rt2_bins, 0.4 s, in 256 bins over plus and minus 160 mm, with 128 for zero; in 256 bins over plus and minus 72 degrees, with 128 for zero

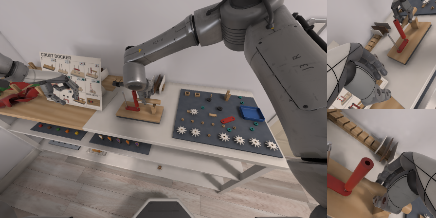R 607 99 113, 1 1 -100, 98 -21 1, 19, tips 16 33 134, 26 67 135, 8 68 135, -11 47 60. L 511 407 203, 0 0 -100, -78 62 0, 30, tips 15 -28 135, 26 -74 136, 7 -74 135, -11 -44 71. Base. Head 0 46. Camera 136 3 531, 70 0 -72, 0 -100 0

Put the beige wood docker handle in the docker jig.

0 128 128 125 128 128 128 244 128 128 128 128 128 128 128 128 128 128 128 128 128 128 128 128 128 128 182 128 128 128 128 128 128 128 128 128 128 128 128 128 128 128 128 128
